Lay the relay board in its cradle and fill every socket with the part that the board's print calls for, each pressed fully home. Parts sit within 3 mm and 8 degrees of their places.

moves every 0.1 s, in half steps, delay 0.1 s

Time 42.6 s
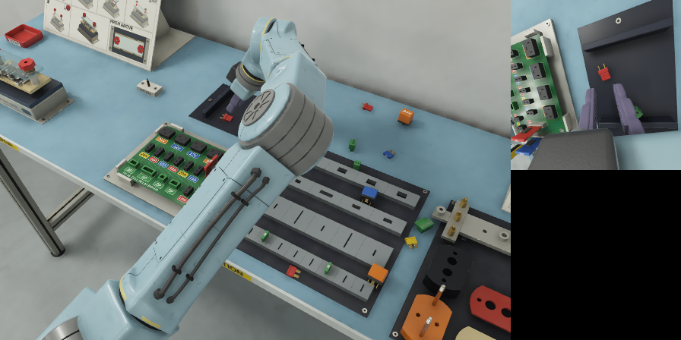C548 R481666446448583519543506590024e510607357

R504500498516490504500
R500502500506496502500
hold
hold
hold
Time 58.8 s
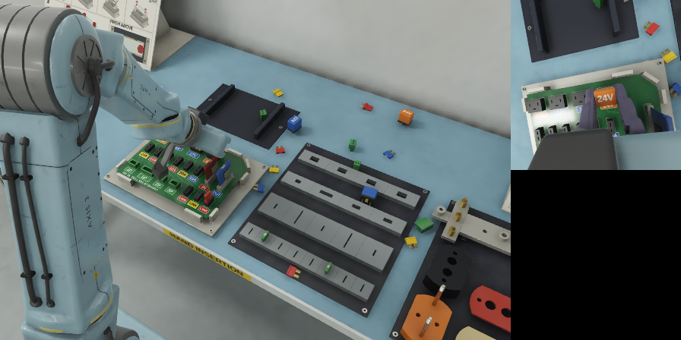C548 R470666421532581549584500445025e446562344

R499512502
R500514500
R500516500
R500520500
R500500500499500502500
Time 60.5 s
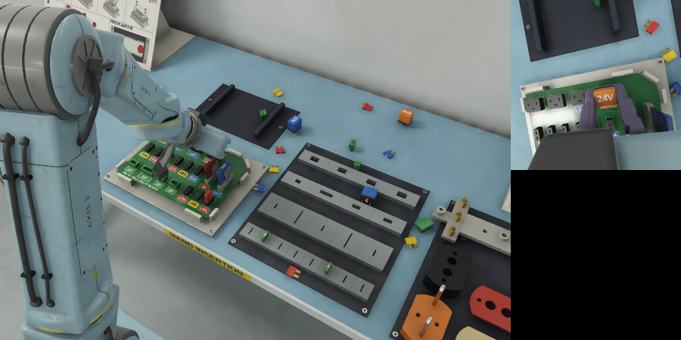C548 R470667421532581549584500445025e446563344

hold
R499504502
R499504504
hold
R500504503
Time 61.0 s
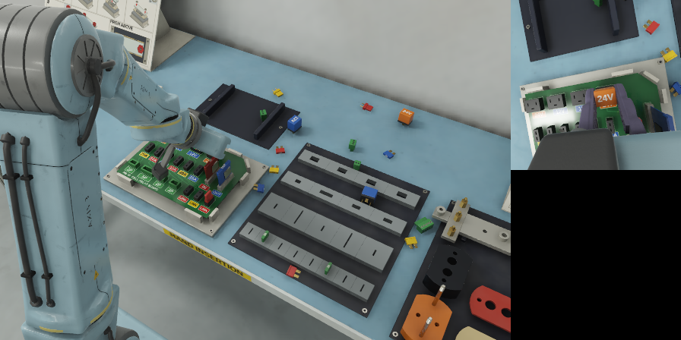C548 R470667421533581549584499445025e446563344

hold
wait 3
R502504504
hold
R503504502
R504504501
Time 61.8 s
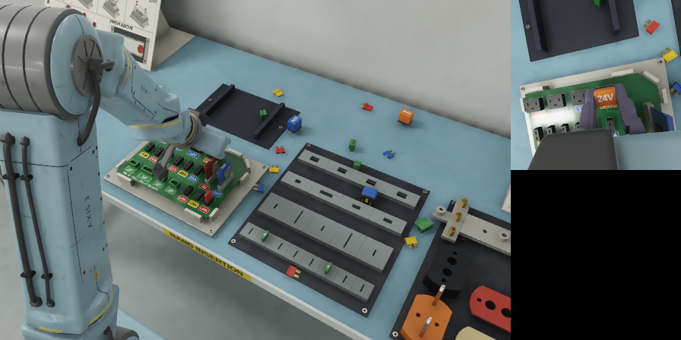C548 R470667421532581549584500445025e446563344

R503504500
hold
R500504500499500502500
hold
R498504499
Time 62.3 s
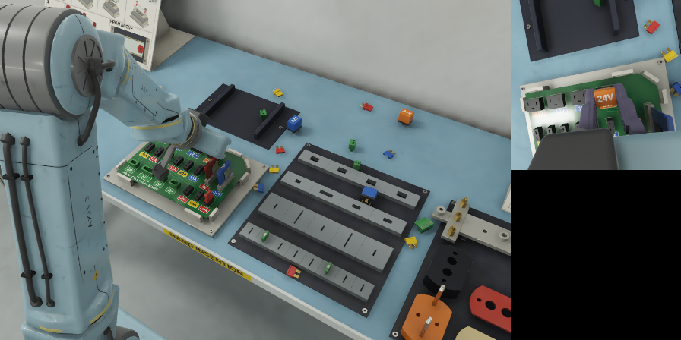C548 R470667421532581549584500446025e446563344

R497504500
hold
R496506502
R495506504
R496504505
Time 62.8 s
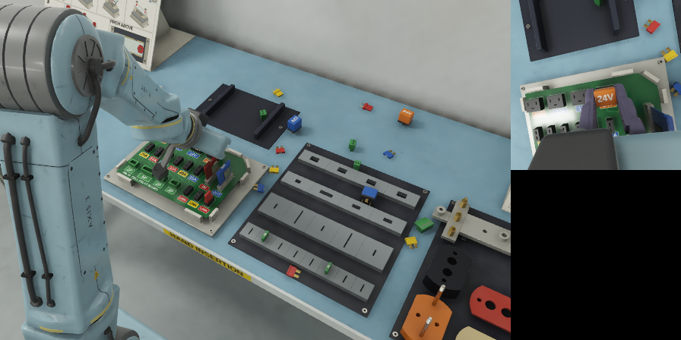C548 R470667421532581549584500445025e446563344

hold
R498504503
hold
R499504502
hold
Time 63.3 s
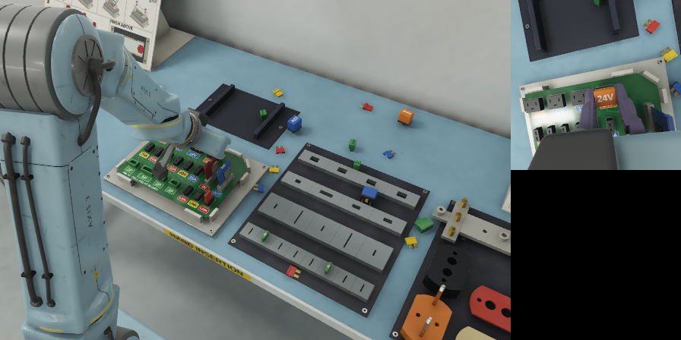C548 R470667421532581549584500445025e446563344

hold
R499504504
R501504506
hold
R504504505
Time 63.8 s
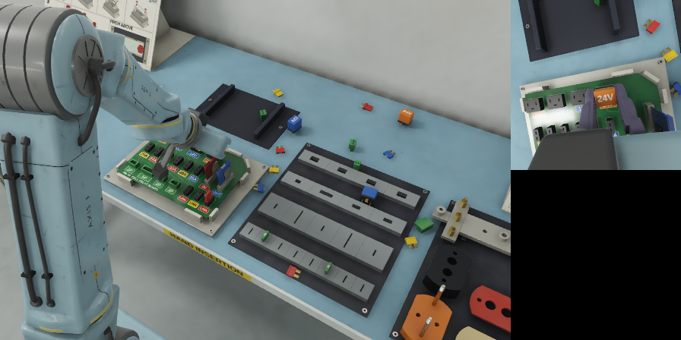C548 R470667421532581549584500445025e446563344

hold
R505504506
R506504505
R508502503
R509502501
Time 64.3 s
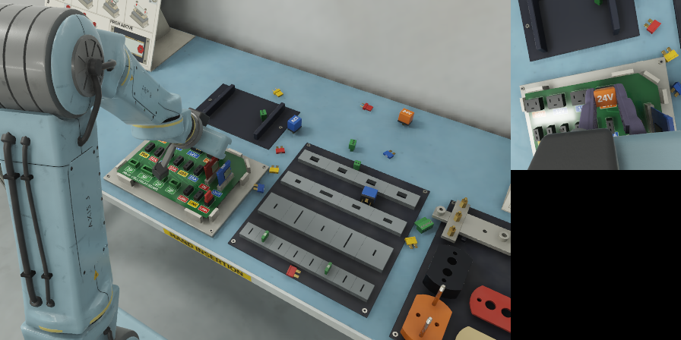C548 R470667421531582549584500446025e447563344

R507502500501502498500
R507504500
R507504497
R505504496
hold
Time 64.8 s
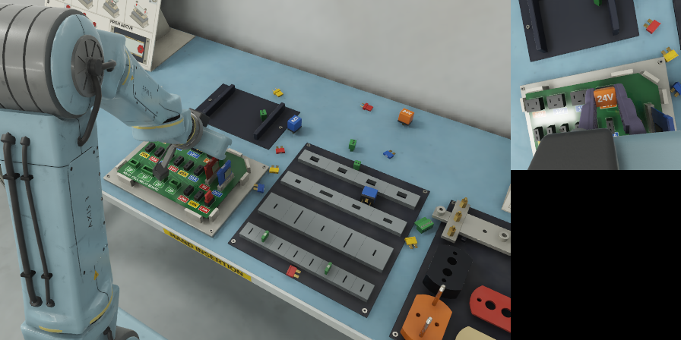C548 R470667421532581550584501445025e447563344

R502504497
R501504496
R499504494
R496506495
R495506496
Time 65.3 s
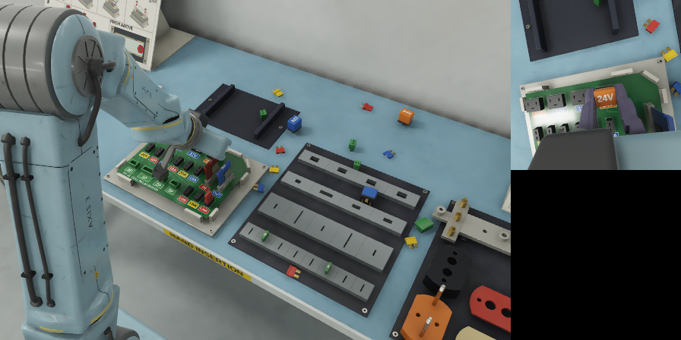C548 R470667421532581550584500445025e446563344

R494506498
R493506500
R490506500
R489506502
R490506503
